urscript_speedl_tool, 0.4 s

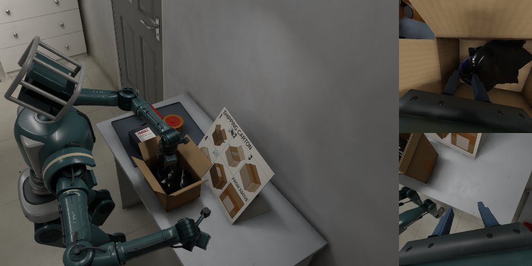R 46 1143 651, 16 91 39, 92 1 -40, 56. L -86 1227 1064, -13 97 20, 34 23 -91, 31. Base. Camera 1327, 4 70 72, 100 -5 0

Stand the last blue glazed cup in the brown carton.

speedl(in_tool([0.000, 0.000, 0.000, 0.00, 0.00, 0.00]), a=5) # right
rq_move(125) # right
speedl(in_tool([-0.002, -0.003, -0.058, 0.00, 0.00, 0.00]), a=5) # left
rq_move(184) # left
set_base([0.000, 0.000, 0.000])
